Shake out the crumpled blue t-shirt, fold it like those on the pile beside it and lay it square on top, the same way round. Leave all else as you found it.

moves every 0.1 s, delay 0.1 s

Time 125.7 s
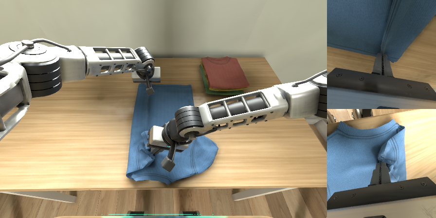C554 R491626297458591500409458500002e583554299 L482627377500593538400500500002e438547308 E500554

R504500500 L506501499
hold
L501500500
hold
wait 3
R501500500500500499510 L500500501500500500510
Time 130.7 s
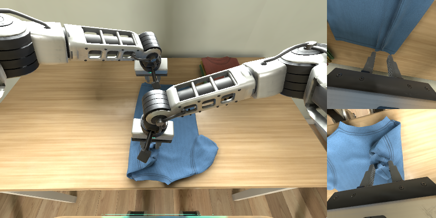C554 R487623300486599499401486500037e563549307 L488610368500593538400500500031e432535309 E500554

R499509500
hold
hold
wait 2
R501500500500501500490
R501500500500501500490
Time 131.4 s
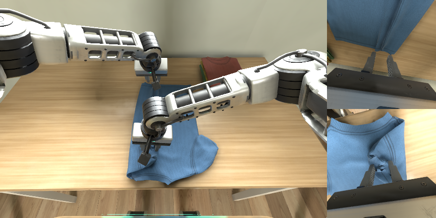C554 R487626300486599499401486500037e563550306 L488610368500593538400500500031e432535309 E500554

R500500500500500500490
R500500500500500500490
R500500500500500500490
R500500500500500500492
R500500500500500500494
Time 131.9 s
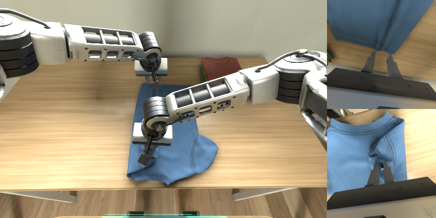C554 R487626300486599500401486500007e563550306 L488610368500593538400500500031e432535309 E500554

hold
R500500500500500500495
hold
hold
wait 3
R500494501
